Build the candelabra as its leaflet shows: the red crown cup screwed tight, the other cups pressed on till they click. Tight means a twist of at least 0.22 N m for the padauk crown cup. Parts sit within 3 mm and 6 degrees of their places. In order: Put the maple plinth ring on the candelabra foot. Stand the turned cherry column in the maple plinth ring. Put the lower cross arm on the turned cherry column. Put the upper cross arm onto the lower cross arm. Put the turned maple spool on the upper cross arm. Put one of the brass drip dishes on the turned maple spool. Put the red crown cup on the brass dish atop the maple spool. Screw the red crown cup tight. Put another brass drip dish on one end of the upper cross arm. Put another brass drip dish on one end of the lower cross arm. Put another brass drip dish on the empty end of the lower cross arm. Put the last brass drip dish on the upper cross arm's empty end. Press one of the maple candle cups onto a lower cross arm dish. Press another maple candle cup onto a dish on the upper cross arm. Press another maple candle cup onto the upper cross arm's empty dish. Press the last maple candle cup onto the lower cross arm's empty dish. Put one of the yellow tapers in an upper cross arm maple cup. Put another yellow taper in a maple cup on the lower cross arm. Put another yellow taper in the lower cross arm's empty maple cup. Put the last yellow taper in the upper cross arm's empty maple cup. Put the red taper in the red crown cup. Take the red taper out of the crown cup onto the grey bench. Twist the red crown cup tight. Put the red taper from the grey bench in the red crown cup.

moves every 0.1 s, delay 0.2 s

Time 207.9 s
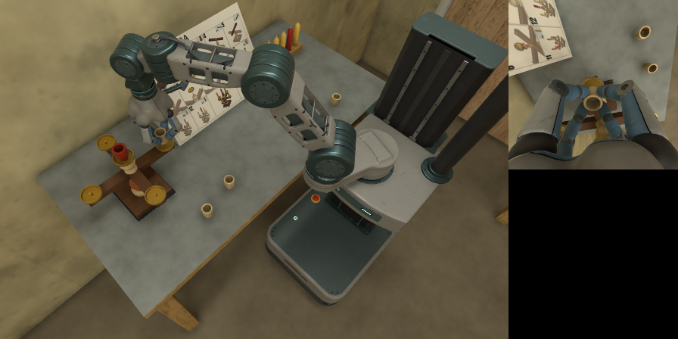C559 R438687389500600500477500403024t500478657i521500657m500522657r478500656e509620375

R500506500t500515493m501476487
R500506499m501475487
R500506500m501475486
R499505500m501474485
Rt500519491i471500483m501471483r528500484
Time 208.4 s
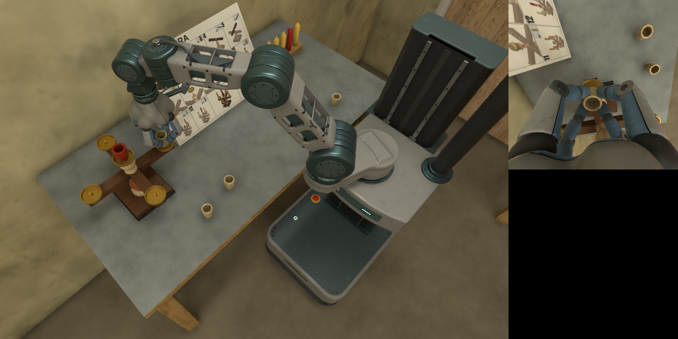C559 R438690389500600500477500403023t500479657i521500657m500521657r478500656e509620375

Rt500521489i468500480m501467480r531500481
Rt500524487i465500477m501464477r534500478
Rm501464477
Rm501464477
R499501499m501464477
R499498499
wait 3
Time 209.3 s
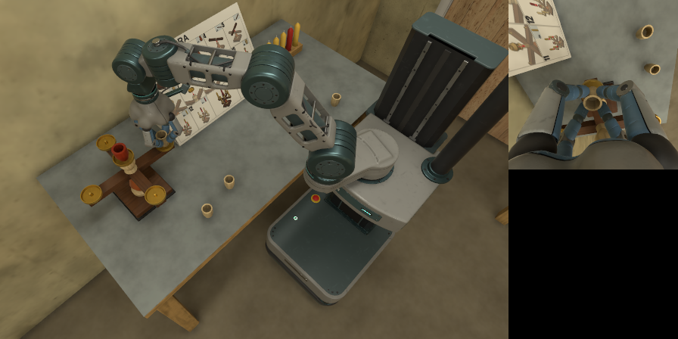C559 R438689389500600500477500403026t500477657i522500658m500522658r477500657e509620375

Rt500517491i475500485m501474485r525500486
R499500499t500505498i492500497m500492497r508500497
Rt500499500i501500500m500501500r499500500
R499498499t500497500i503500500m500503500r497500500
R499488499t500495500i506500500m500506500r495500500
R502476499500501500500t500491499i511500499m500511499r489500500
R514471496500502500500t500491499i510500499m500509499r493500500
R527473493500503500500t500496500i505500500m500505500
R540485489500505500500
R548502486500506499500
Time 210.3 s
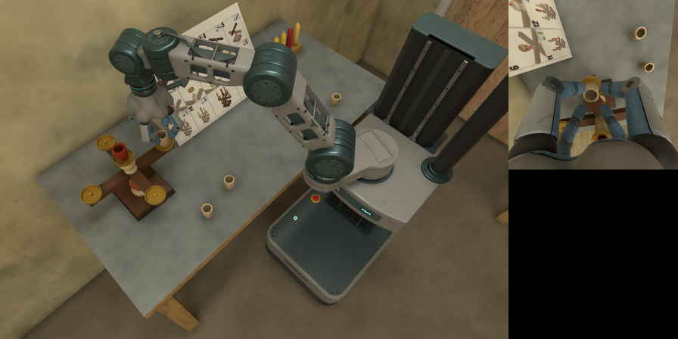C559 R442680388500600500475500403047t500466657i533500657m500532657r467500657e515616373

R550521485500507499500r500500501
R547534485500508499500
R542544486500509499500
R537549488500509499500
R534551488500509499500
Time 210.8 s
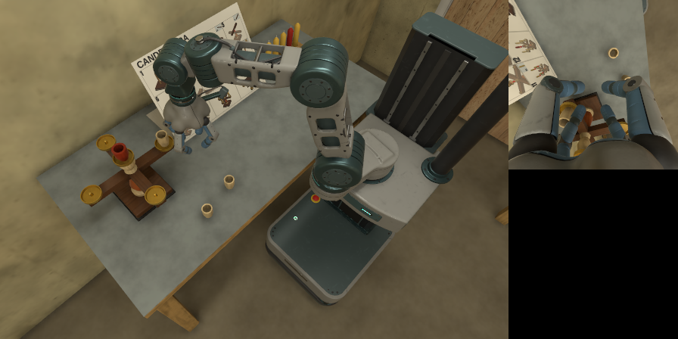C559 R466688381500600500463500407047t500467657i533500657m500533658r467500658e536608363

R531550489500508500500
R525543490501506500500
R518534492
R510519496500502500500
hold
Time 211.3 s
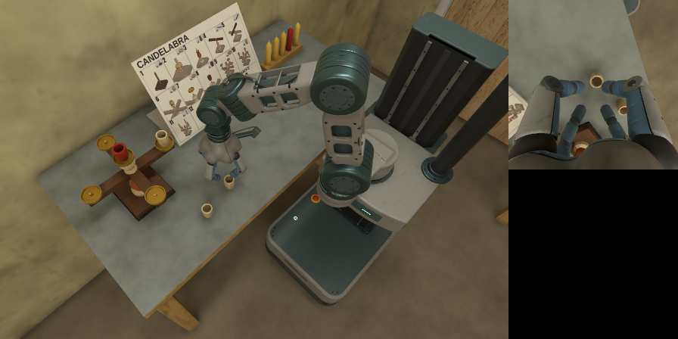C559 R482713375500600500451500413047t500467657i533500657m500533658r467500658e539608360

R500499500500500500500
hold
R500502500
R500511501e494505499
R500519502
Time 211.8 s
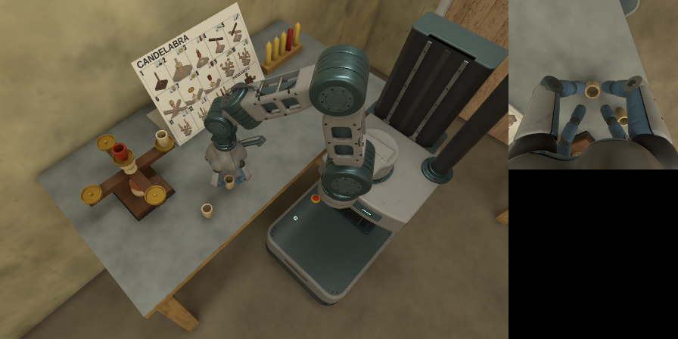C559 R483716375500600500450500413047t500467657i533500657m500533658r467500658e539608360

R500521500
R500519500t500505500i495500500m500494500r506500500
R500511500
Rt500505500i495500500m500494500r506500500
Rt500505500i495500500m500494500r506500500
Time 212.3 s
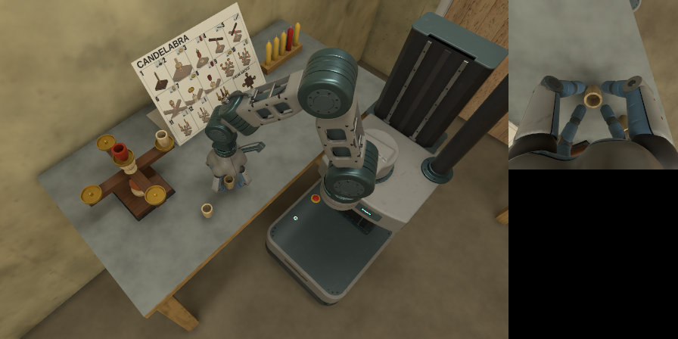C559 R484726375500600500450500413041t500470657i531500658m500530658r470500658e534611361

Rt500505500i495500500m500494500r506500500
Rt500505500i495500500m500494500r506500500
Rt500505500i495500500m500494500r506500500
Rt500501500i498500500m500497499r503500499
Rt500509495i485500493m500484492r516500492
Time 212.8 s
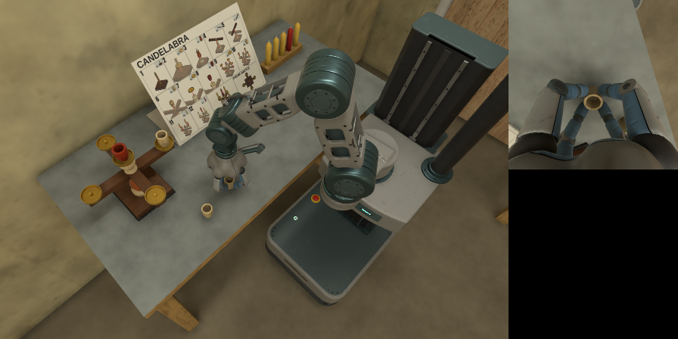C559 R483726375500600500450500413028t500476658i524500658m500523659r477500659e534611361

Rt500518489i472500483m500471482r529500482
Rt500524486i464500476m500463475r536500475
Ri465500477
Rr535500477
Rt500522488
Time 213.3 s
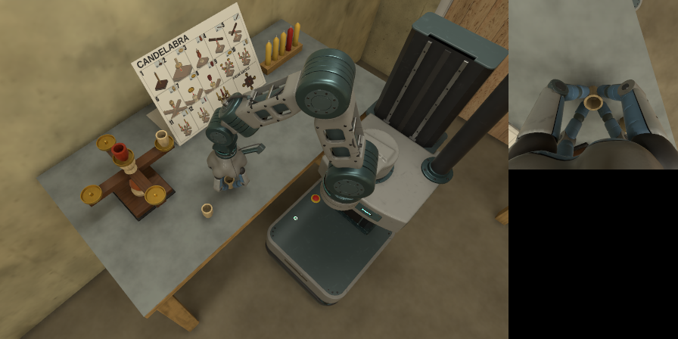C559 R483726375500600500450500413024t500478656i522500657m500521658r479500657e534611361

R500498500500501500500
R499489500
R497477499500503500500
R491464494500509500500
R484457489500516500500
R476453485500520500500
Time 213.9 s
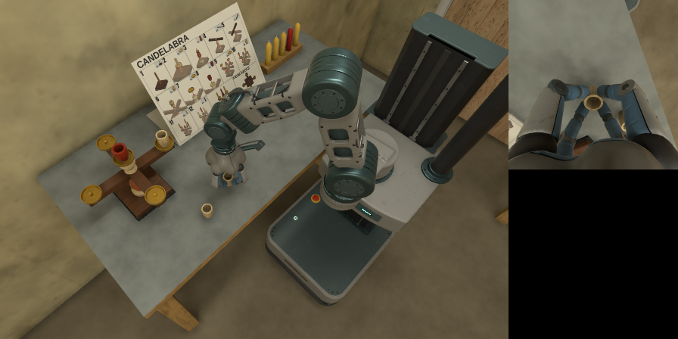C559 R482717374500600500444500417024t500478656i522500657m500521658r479500657e538609359

R470452482500523499500
R465454480500523499500
R461458478499522500500
R458464475499520500500
R455470473500518500500
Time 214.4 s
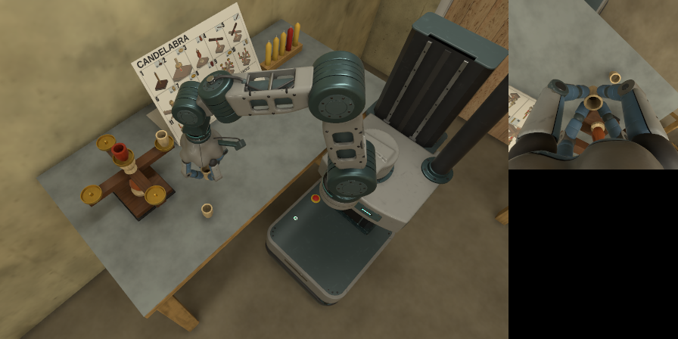C559 R466692364500600500417500445024t500478656i522500657m500521658r479500657e535610356

R452480471500516500500
R451490471499513500500
R457500477499509500500
R467506484500506501500
R482506491
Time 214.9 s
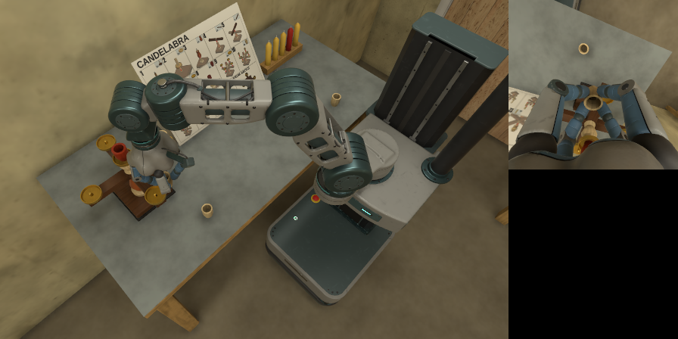C559 R442683350501600500405501469024t500478656i522500657m500521658r479500657e514620355

hold
hold
hold
hold
hold
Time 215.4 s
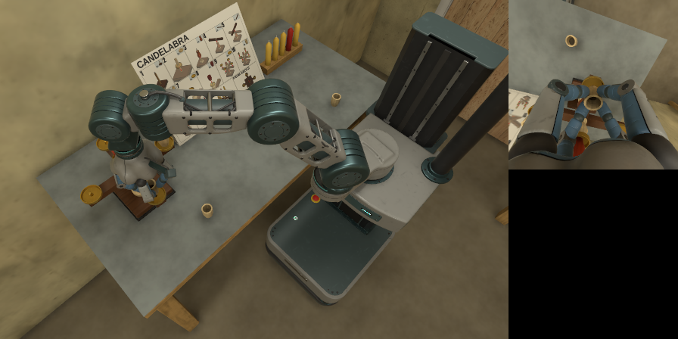C559 R438684348500600500404500471024t500478656i522500657m500521658r479500657e510623354

R499501500499500500500
R499503501499500501500
R499505502
R500505500
R500506500
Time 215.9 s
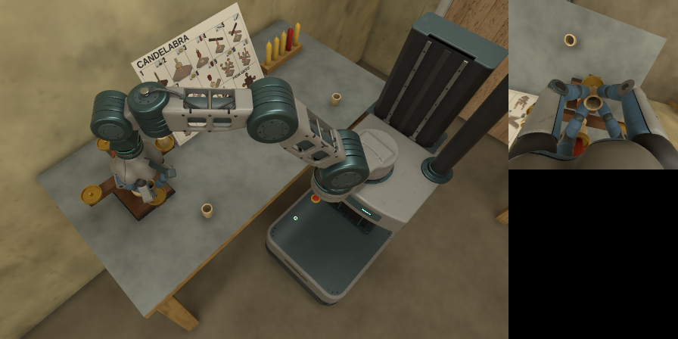C559 R437685348499600499404499471024t500478656i522500657m500521658r479500657e510623355

R500506500
R500505500
R499505500t500519490
R499506500
R500506500
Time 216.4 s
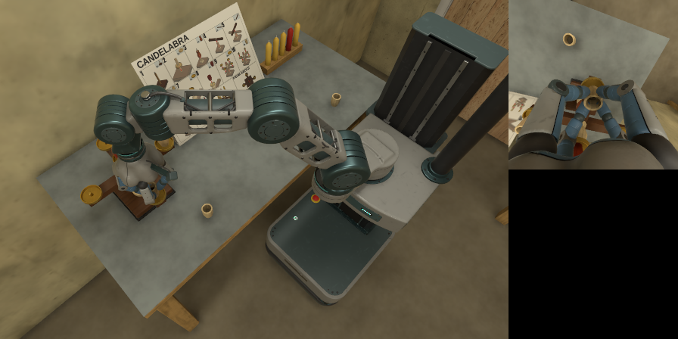C559 R437688348499600499404499471021t500479656i521500656m500520657r480500657e510623355

R500506500
R499505500
hold
hold
R499501501
R499499501
